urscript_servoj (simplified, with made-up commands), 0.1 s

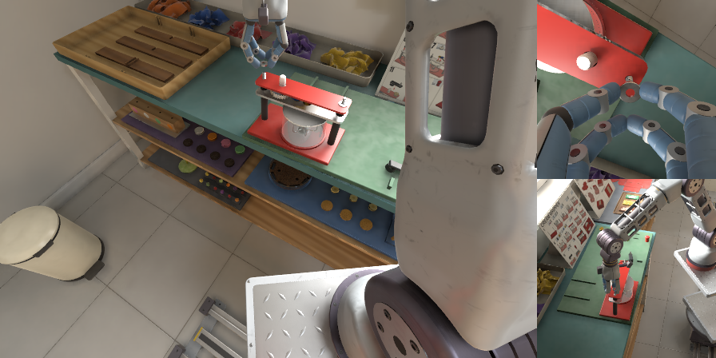R joints -14 29 90 0 61 -71, 873 142 205, 0 0 -100, 9 100 0, 16, tips 19 -12 147, 18 20 147, -18 6 146, -18 -6 146. Torso joints 355. Head -5 56. Camera 301 184 534, 55 -5 -83, -9 -100 0
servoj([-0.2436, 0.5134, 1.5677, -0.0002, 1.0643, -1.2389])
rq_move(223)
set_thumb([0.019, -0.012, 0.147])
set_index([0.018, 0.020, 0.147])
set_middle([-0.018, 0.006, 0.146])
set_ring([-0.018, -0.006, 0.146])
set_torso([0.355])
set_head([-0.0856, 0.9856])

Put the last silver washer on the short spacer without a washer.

servoj([-0.2419, 0.5205, 1.5851, 0.0017, 1.0352, -1.2413])
rq_move(253)
set_thumb([0.019, -0.005, 0.144])
set_index([0.018, 0.008, 0.143])
set_middle([-0.018, -0.002, 0.142])
set_ring([-0.018, 0.003, 0.142])
